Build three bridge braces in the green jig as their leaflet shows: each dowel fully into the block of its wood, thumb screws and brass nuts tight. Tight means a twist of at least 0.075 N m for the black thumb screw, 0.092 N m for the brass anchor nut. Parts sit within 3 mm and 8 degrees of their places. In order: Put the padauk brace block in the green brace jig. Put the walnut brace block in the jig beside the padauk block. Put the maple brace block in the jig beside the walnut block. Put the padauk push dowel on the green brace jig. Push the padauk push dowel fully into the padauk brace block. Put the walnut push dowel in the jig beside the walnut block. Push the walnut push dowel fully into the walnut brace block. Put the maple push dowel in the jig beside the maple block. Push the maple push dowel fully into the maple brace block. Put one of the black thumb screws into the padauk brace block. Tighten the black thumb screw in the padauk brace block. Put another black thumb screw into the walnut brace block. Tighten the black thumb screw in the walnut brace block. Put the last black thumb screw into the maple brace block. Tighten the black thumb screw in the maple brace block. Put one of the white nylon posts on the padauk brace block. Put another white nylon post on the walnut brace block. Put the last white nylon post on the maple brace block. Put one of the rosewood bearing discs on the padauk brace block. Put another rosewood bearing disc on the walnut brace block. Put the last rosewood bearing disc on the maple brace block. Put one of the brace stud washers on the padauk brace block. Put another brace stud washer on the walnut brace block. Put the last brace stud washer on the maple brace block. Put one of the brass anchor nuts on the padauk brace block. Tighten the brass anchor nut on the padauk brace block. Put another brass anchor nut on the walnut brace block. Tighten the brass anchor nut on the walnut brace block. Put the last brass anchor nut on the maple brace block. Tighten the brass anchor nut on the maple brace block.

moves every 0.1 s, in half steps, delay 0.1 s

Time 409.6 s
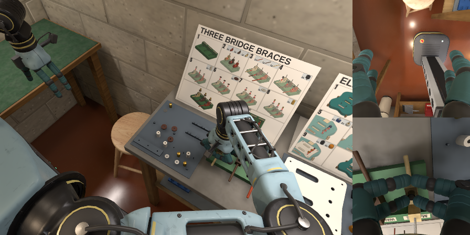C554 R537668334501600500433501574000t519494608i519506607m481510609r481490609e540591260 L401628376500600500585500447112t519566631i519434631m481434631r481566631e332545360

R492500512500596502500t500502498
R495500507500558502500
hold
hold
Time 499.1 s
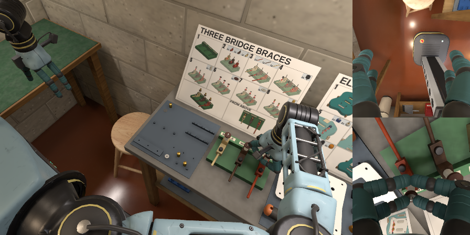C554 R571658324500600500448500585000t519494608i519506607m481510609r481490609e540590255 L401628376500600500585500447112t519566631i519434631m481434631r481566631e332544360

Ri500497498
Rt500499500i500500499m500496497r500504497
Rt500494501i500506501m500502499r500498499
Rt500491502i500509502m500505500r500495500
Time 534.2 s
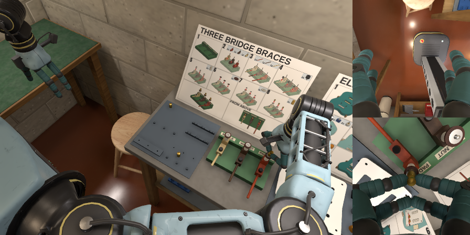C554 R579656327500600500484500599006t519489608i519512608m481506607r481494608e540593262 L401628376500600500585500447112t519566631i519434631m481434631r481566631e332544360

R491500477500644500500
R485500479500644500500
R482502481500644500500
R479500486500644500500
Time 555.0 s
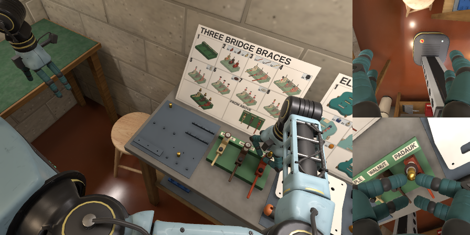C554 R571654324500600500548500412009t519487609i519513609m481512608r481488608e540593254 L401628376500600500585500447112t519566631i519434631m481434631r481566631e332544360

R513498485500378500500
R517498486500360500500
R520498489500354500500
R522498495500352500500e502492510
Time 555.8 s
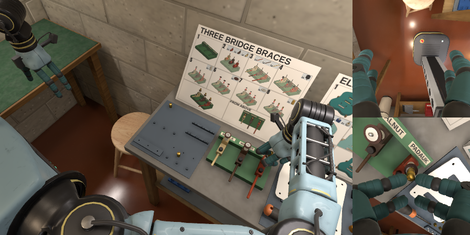C554 R576654322500600500594500535009t519487609i519513609m481512609r481488609e540592255 L401628376500600500585500447112t519566631i519434631m481434631r481566631e332544360

R512498518502350500500
R509498521500350500500
R503498522500350500500
R499498523500352498500e500496527
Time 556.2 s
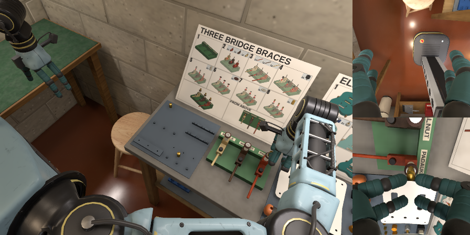C554 R579653325500600500536500593009t519487609i519513609m481512609r481488609e540593259 L401628376500600500585500447112t519566631i519434631m481434631r481566631e332544360

R494498522502352498500
R490498521502352500500
R485498517500350500500
R481498514500350500500
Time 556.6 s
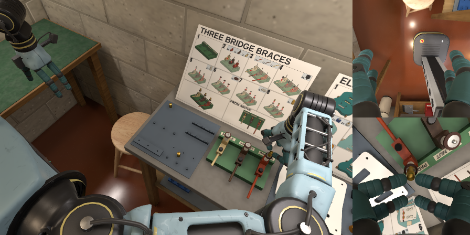C554 R579653329500600500455499589009t519487609i519513609m481512609r481488609e540593262 L401628376500600500585500447112t519566631i519434631m481434631r481566631e332544360

R478498511500352498500
R477498507500352500500e500494502
R476498501500352500500
R475498497500352500500
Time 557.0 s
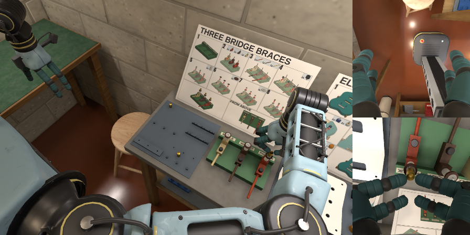C554 R576653331500600500403500525009t519487609i519513609m481512609r481488609e540593263 L401628376500600500585500447112t519566631i519434631m481434631r481566631e332544360

R476498493500358500500
R479500490500370500500
R483498489500394500500
R488498490500424500500
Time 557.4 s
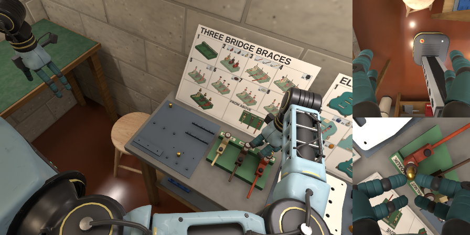C554 R572653330500600500415500447009t519487609i519513609m481512609r481488609e540593261 L401628376500600500585500447112t519566631i519434631m481434631r481566631e332544360

R492498493500452500500
hold
hold
hold
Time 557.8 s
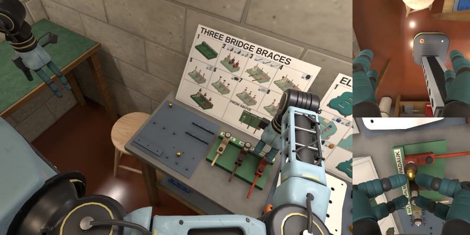C554 R571653329500600500438500421009t519487609i519513609m481512609r481488609e540593260 L401628376500600500585500447112t519566631i519434631m481434631r481566631e332544360

hold
Rt500501500i500499500m500499500r500501500
Rt500505500i500495500m500495500r500505500
hold
Rt500505500i500495500m500495500r500505500
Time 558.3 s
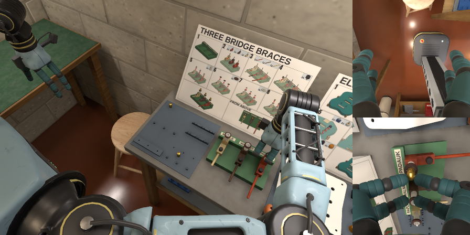C554 R571653329500600499439500421004t519490609i519510609m481510609r481490609e540593260 L401628376500600500585500447112t519566631i519434631m481434631r481566631e332544360

Rt500499500i500499500m500495500r500505500
R498500498t500501498i500498498m500499498r500502498
Rt500503497i500496496m500498497r500503497
R498500500500508500500t500504498i500495497m500497497r500504496
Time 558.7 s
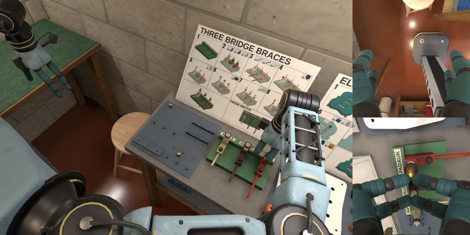C554 R571653329500600499439500421002t519491609i519509609m481507609r481493609e540593260 L401628376500600500585500447112t519566631i519434631m481434631r481566631e332544360

R500500502500518500500i500494497m500496497
R505500503500550500500t500505498i500494496m500496497r500504497
R510502508500590500500t500505497i500493495m500495497e500498518
R516502509502622500500i500492495r500505497
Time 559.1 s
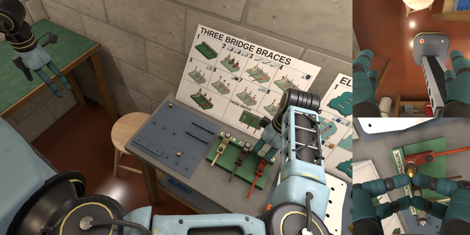C554 R572653330500600499427500432001t519491609i519509609m481506608r481494608e540593260 L401628376500600500585500447112t519566631i519434631m481434631r481566631e332544360

R518502506502640500500
R521502502502646500500
R522502497500650500500
R521502493500650500500
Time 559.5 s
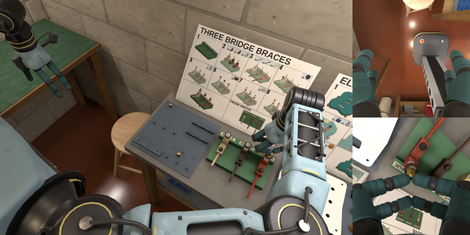C554 R575653331500600500400500502001t519491609i519509609m481506608r481494608e540593263 L401628376500600500585500447112t519566631i519434631m481434631r481566631e332544360

R520502488500650500500e501496506
R517502484500650500500
R514502479500650500500
R511502477502650500500
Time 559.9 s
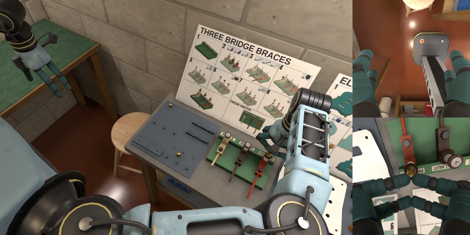C554 R578653330500600500435500576001t519491609i519509609m481506608r481494608e540593264 L401628376500600500585500447112t519566631i519434631m481434631r481566631e332544360

R507502474500650498500
R501502475500650498500
R496502474500650500500
R491502475500650500500
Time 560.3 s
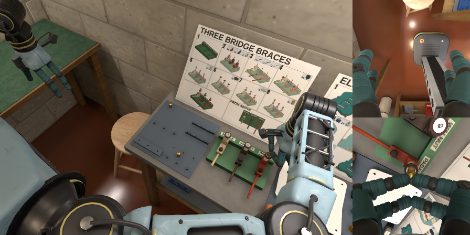C554 R579653326500600500514500599001t519491609i519509609m481506608r481494608e540593261 L401628376500600500585500447112t519566631i519434631m481434631r481566631e332544360

R487502478500648500500e498494472
R484502481500648500500
R480502484500648500500
R477502489500650500500
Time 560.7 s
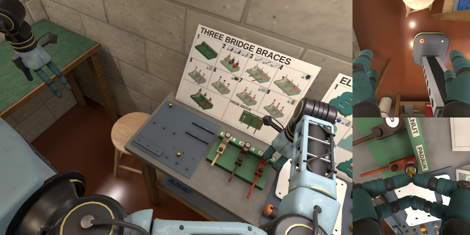C554 R577653323500600500583500556001t519491609i519509609m481506608r481494608e540593256 L401628376500600500585500447112t519566631i519434631m481434631r481566631e332544361

R474502495500650500500
R475502499500650500500
R474502504498650500500
R477502509498642500500e501496506
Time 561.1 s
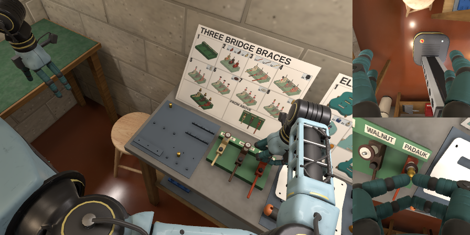C554 R574653322500600500597500475001t519491609i519509609m481506608r481494608e540593253 L401628376500600500585500447112t519566631i519434631m481434631r481566631e332544361

R482502512500630500500e502496510
R486502511500606500500
R490502508500578500500
R493502506500548500500
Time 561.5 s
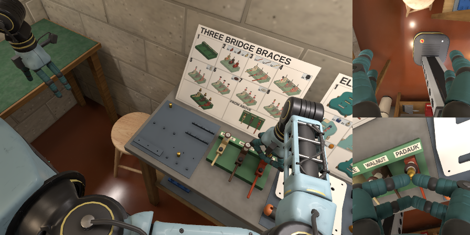C554 R571653324500600500558500418001t519491609i519509609m481506608r481494608e540593254 L401628376500600500585500447112t519566631i519434631m481434631r481566631e332544361

hold
R498502500500510500500
hold
hold
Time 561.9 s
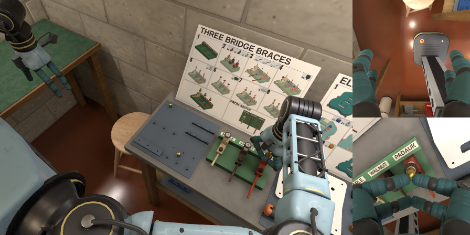C554 R570653324501600500544500410001t519491609i519509609m481506608r481494608e540593254 L401628376500600500585500447112t519566631i519434631m481434631r481566631e332544361

hold
R500500498
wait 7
Ri500493495
Rt500502499i500497498m500498499r500502499
Rt500499500i500501500m500501500r500499500
Rt500497500i500503500m500503500r500497500
Rt500496500i500504500m500504500r500496500
R498498498
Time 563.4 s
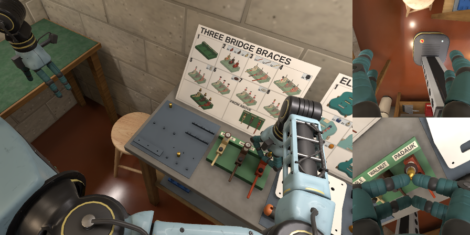C554 R571653324500600500544500410003t519490609i519509609m481507608r481493609e540593254 L401628376500600500585500447112t519566631i519434631m481434631r481566631e332544360

Rm500503500r500497500
Rr500497500
Rm500502501
R500498498500492500500
R501500496500480500500
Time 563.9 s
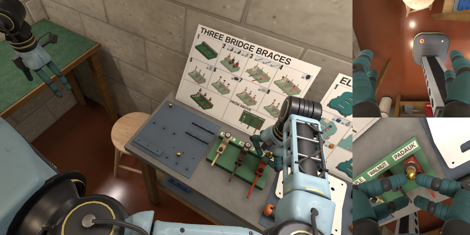C554 R570653324500600500544500410009t519487609i519513609m481511608r481488609e540593254 L401628376500600500585500447112t519566631i519434631m481434631r481566631e332544360

R505500493500446500500
R508500488500406500500
R514500487500374500500
R517500486500360500500
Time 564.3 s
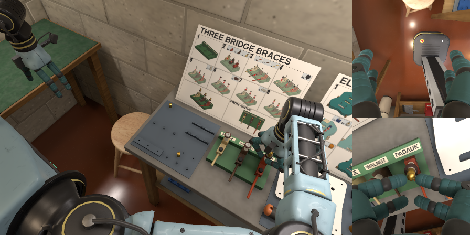C554 R571654323500600500566500424009t519487609i519513609m481512609r481488609e540593254 L401628376500600500585500447112t519566631i519434631m481434631r481566631e332544360

R520500489500354500500
R521498493500352500500
R520498500500350500500e501498514
R520498506500350500500e503494522
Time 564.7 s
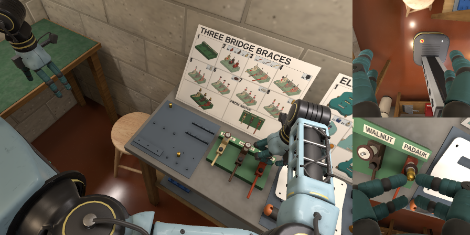C554 R575654322500600500600500495009t519487609i519513609m481512609r481488609e540593254 L401628376500600500585500447112t519566631i519434631m481434631r481566631e332544360

R519498510500350500500
R517498515500352500500
R512498518500352500500
R509498521502352500500
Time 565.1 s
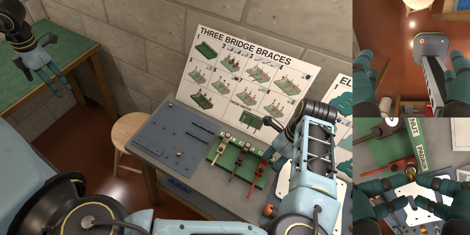C554 R578654323500600500570500572009t519487609i519513609m481512609r481488609e540593257 L401628376500600500585500447112t519566631i519434631m481434631r481566631e332544360

R503498522502350498500
R498498521502350498500
R492498522500352498500e498496521
R490498521500352500500e498494521
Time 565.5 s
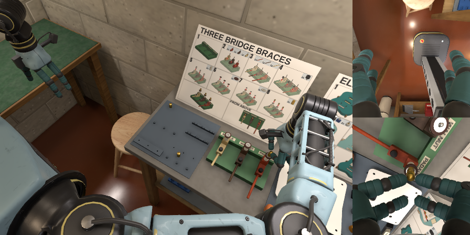C554 R579654327500600500493499600009t519487609i519513609m481512609r481488609e540593261 L401628376500600500585500447112t519566631i519434631m481434631r481566631e332544360

R485498517500352500500
R481498514500352500500
R478498511500352500500
R475498507500350500500
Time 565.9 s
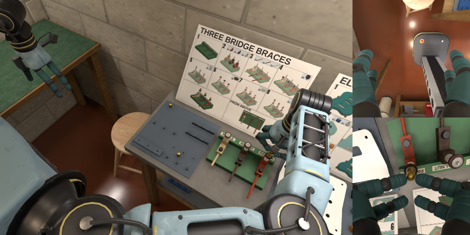C554 R578654330499600500421499561009t519487609i519513609m481512609r481488609e540593264 L401628376500600500585500447112t519566631i519434631m481434631r481566631e332544360

R474498502500350500500
R474498495502352500500e501496485
R478498492502360500500e501494484
R479498490500372500500e501494487
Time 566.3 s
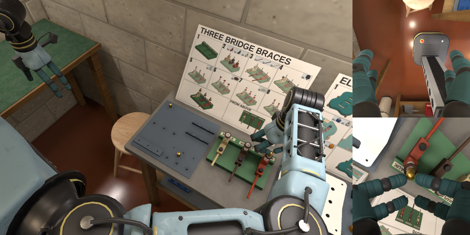C554 R574654331500600500402500481009t519487609i519513609m481512609r481488609e540593262 L401628376500600500585500447112t519566631i519434631m481434631r481566631e332544360

R485500489500398500500e502494491
R490500490500426500500e500500490
R492498493500456500500e502498498
R495498495500478500500
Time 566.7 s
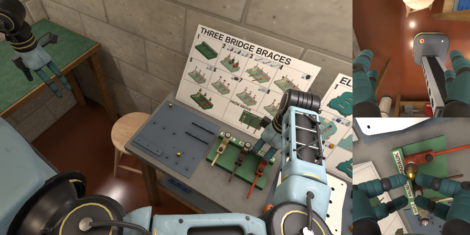C554 R571654330500600500432500427009t519487609i519513609m481512609r481488609e540592260 L401628376500600500585500447112t519566631i519434631m481434631r481566631e332544360

hold
hold
hold
Rt500502500i500497500m500498500r500502501
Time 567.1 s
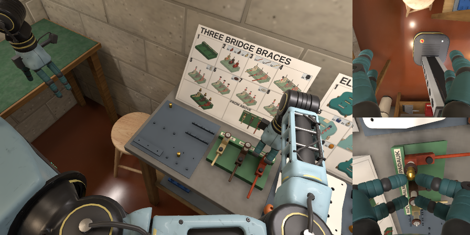C554 R571653329500600500439500421009t519487609i519513609m481512609r481488609e540592259 L401628376500600500585500447112t519566631i519434631m481434631r481566631e332544360

Rt500505500i500495500m500495500r500505501
Ri500495500r500505500
Rt500505500i500495500m500495500r500505500
Rt500500499i500499499m500500499r500501499
Rt500502498i500497497m500498498r500502498
